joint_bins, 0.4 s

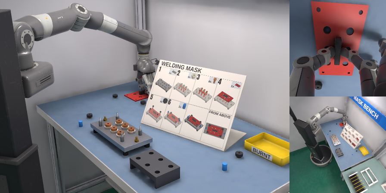R joints 3 83 -47 50 33 75 64, 736 -267 29, -1 0 -100, -60 -80 0, 7, tips 0 -17 175, 30 100 174, 0 14 177, -30 95 176. Torso joints 894. Base. Camera -993 -842 685, 89 30 -36, 31 -95 -3

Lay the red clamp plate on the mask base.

125 112 128 138 118 136 114 0 128 128 128 128 124 129 128 128 128 128 127 129 128 128 128 128
